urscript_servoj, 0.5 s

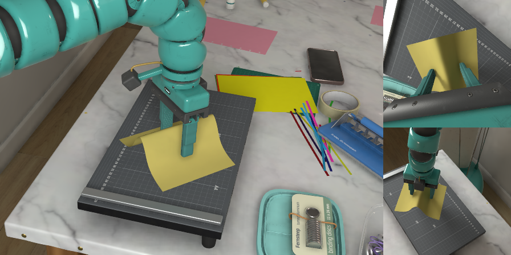R joints 20 8 -30 17 -53 -34 -2, 614 -49 827, 0 0 -100, -1 100 0, 60. Torso joints 788. Camera 178 -721 1428, 46 67 -58, 85 -53 7
servoj([0.3511, 0.1409, -0.5170, 0.2992, -0.9265, -0.5943, -0.0285])
rq_move(116)
set_torso([0.788])

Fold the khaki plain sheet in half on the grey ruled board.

servoj([0.2999, 0.1489, -0.5314, 0.3276, -0.9740, -0.6264, -0.0676])
rq_move(176)
